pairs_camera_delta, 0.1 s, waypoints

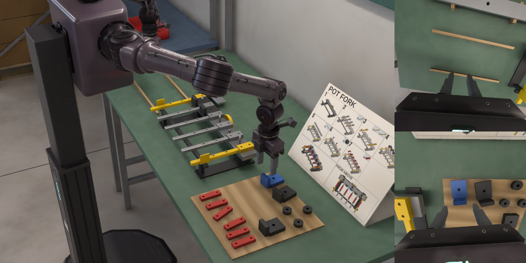R 229 114 1640, 2 84 55, 50 46 -73, 60. L -199 -312 2188, 2 84 55, 51 46 -73, 31. Base. Camera 1084, -3 -84 -55

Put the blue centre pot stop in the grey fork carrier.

R: position x=+2 y=+12 z=+8 rotation rx=+0.0 ry=+1.1 rz=+0.1 | L: position x=-1 y=+0 z=+0 rotation rx=+0.3 ry=+0.1 rz=-0.6 | base forward=+0 left=-1 turn_left=+0.0
